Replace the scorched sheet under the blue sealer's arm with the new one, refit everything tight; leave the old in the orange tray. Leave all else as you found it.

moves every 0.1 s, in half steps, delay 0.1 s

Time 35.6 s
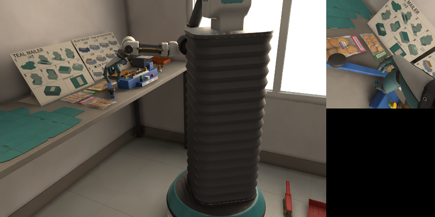C523 R426607618500600499402500521036t515522624i524573626m506573625r490540566l478539559e530563610

R544470540502588500500
R546470542502590498500
R546472542502592498500
R546472544500592498500
R546470544500592498500
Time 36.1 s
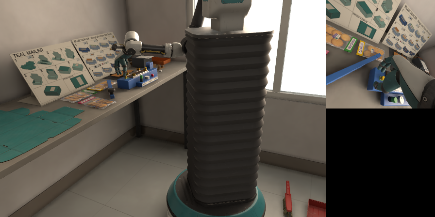C523 R438601629500600499444500583038t515520625i524573625m506573626r490540566l478539560e532564605

R544470544502588498500
R542472540502582498500
R537476534500570498500
R530480527500558498500
R524486520500546498500
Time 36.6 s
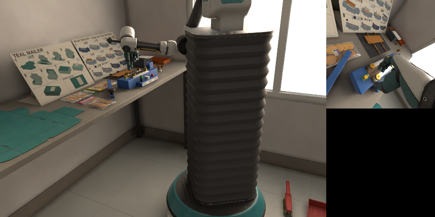C523 R448595639499600500507500600038t515520625i524573625m506573626r490540566l478539560e525562608

R519494516500536498500
R513508509500524498500
R508518505500512498500
R504518500
R502508498500502500500
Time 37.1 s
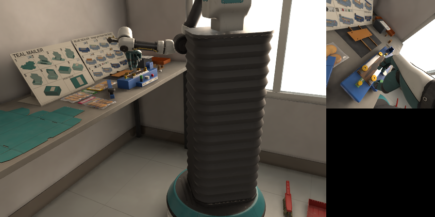C523 R450597641500600500525500597038t515520625i524573625m506573626r490540566l478539560e523561610

R502500498
R502496498500500500500
hold
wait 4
R502516498
R502536498
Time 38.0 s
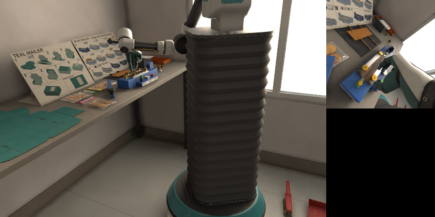C523 R450599641500600500526500597038t515520625i524573625m506573626r490540566l478539560e523561610

R504540498
R502528498
R502514498
hold
hold
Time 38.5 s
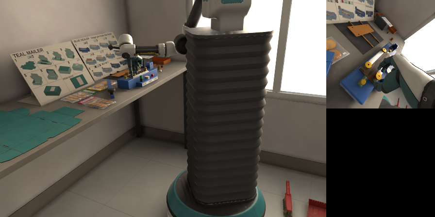C523 R451606641500600500526500597038t515520625i524573625m506573626r490540566l478539560e524561610

Rt500507500i500494500m500493500
Ri500489500m500489500
Rm500494500
Rt500506500i500495500m500494500
Rt500505499m500497499
Rt501516496i499494498m500491497r500500498l501500498
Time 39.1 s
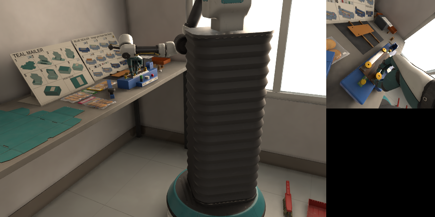C523 R451606641500600500526500597021t515528625i524563625m506565626r490540566l478539560e524561610

R500496498500492500500t500505499i500497500m500498499r501500500l501500500
R500496500500454500500t501512496i499494498m500495498r500500498l500500498
R502496500500414500500t502518494i499491497m500493497r500500497l500500497
R502496500500388502500t501514496i499494498m500494498
R502496500500382502500t500511497i499496499m500496499r500500497
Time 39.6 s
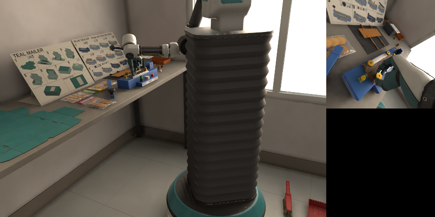C523 R451606641501600499487501599014t516532624i524561625m506561625r490540563l479539557e536565612

R502496500500382502500t500509497i499497499m500497499r500500497l501501498
R500496500500382502500t499508498i499497499m500498499l501501498
R500496500500382502500t498505498i500498499m500499499r500500497l500501498
R500496500500382502500t498505499r500501498l500500498
R500496500500384502500t498505499l500501498
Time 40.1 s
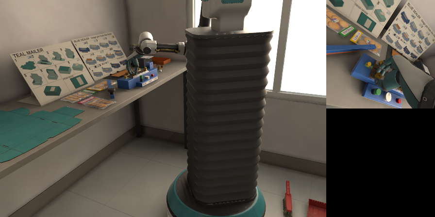C523 R451606641501600500409501542015t517531624i524561625m506561624r490540559l479540554e554564633

R500496498500390500500t498508498i499497499
R500496498498396500500t498511497i499495499m500497499r499501499l500501499
R500496498498400500500t498510497
R500496500498402500500i499494499m500496499r500501498l500500499
R498496498498402500500t499508498
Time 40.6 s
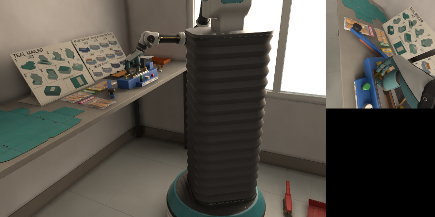C523 R451606641500600501412500453014t515532624i524562625m506561625r490542557l478542552e550553657

R500496498498400498500t499506498i499496499m500497499r500501499
R500496498498396498500t499504499
R500496500498390498500t499503499i499498499m500499500
R500496498498386498500t500501500i500499500m500499500
R500496498498392498500t500499500i500501500m500501500
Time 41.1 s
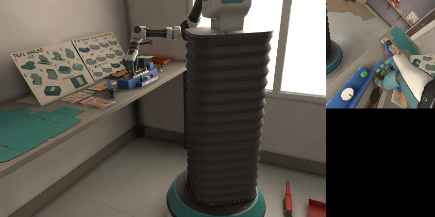C523 R450606641499600501481501402015t515532624i524562625m506562625r490542556l478541551e528549653

R502496498498462498500t500497500i500502500m500503500
R502496498500548498500t500495500i500505500m500506500r500499500
R506496501500600498500t499493500i500507500m500507500r500500503l501498503
R506494499498612500500t500495500i499506499r500499504l500498505
R504496496498610500500t500498500i500503499l500499504
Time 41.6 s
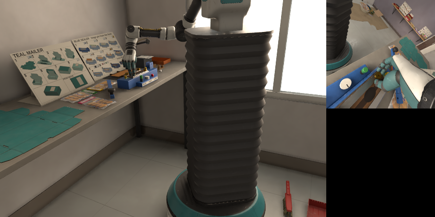C523 R450606641500600501471501404028t515525624i524569626m506568625r490542558l479540553e536549658

R501496494498604500500i499500500r500499506l500500502
R499498494500600502500i500499500m501500500r500499505l500500502
R498498496500598502500r500499505
R498498496500600502500r500500502
R498498498500602500500r500500501l501500502
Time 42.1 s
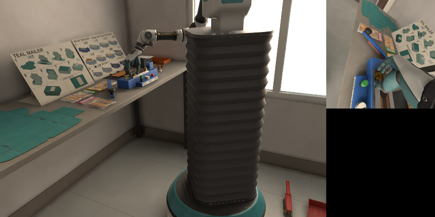C523 R451605641500600500408500461030t515524624i523569625m507569625r490540565l478539557e553555653

R498498498500604500500
R500498498502608500500
R500498498502616500500l500500501
R498498496502620498500
R498500496502620498500
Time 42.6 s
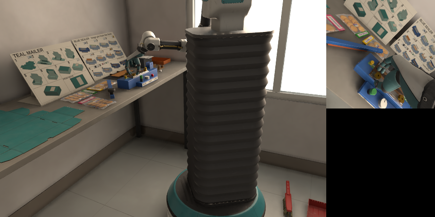C523 R451605641500600499413500550030t515524624i523569625m507569625r490540566l479539559e551566626

R498500496502620498500
R498498498502620498500t500502500i500499500m500498500
R498496498502620498500t500504500i500497500m500496500
R500496498502618498500t500504500m500496500
R500496496502556498500t500504500i500497500m500496500
